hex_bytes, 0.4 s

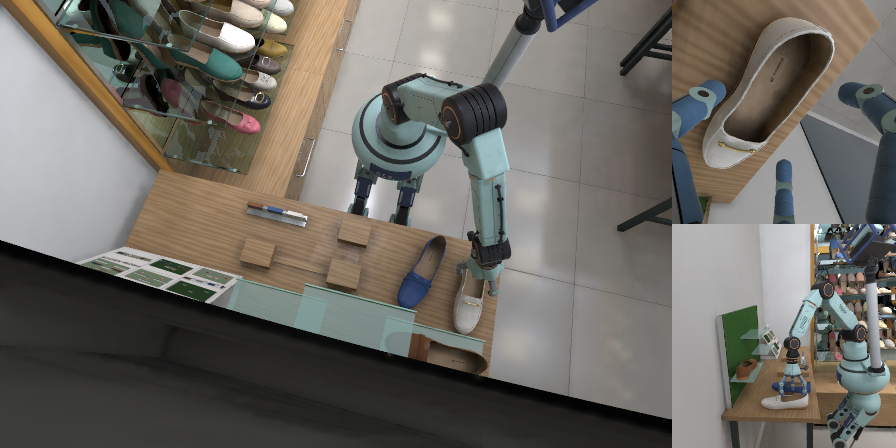R 428 1199 275, 22 97 -5, 96 -22 -19, 106, tips 0 -64 147, 52 30 147, -51 30 146. Base. Camera 1291, -1 94 34, 100 1 0

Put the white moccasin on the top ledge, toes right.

8017DA8987FE80E7FD35C8007D080085281E8017AD829801800800800
